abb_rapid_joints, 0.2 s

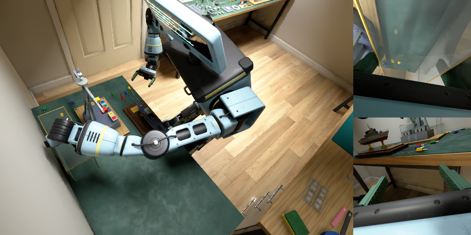R joints 96 87 -148 110 49 72 -14, 259 -346 -19, 68 73 0, 73 -68 1, 108. L joints 116 5 -72 40 -89 74 -44, 712 16 105, 12 -45 -88, 97 26 0, 110. Torso joints 301. Base. Camera 568 538 889, -36 -48 -80, -90 41 17
T_ROB_R: MoveAbsJ [95.7,86.9,-147.8,110.1,48.6,72.5,-13.6], vmax, fine, tool0;
T_ROB_R: g_MoveTo 108.3;
T_ROB_L: MoveAbsJ [115.5,5.0,-72.5,39.8,-89.0,73.7,-44.3], vmax, fine, tool0;
T_ROB_L: g_MoveTo 110.0;
Set_torso [301.1];
Set_base [0.0,0.0,0.0];

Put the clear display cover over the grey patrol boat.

T_ROB_L: MoveAbsJ [115.2,5.0,-72.5,39.6,-89.1,73.4,-44.6], vmax, fine, tool0;
T_ROB_L: g_MoveTo 109.9;
Set_base [-0.1,0.0,0.0];
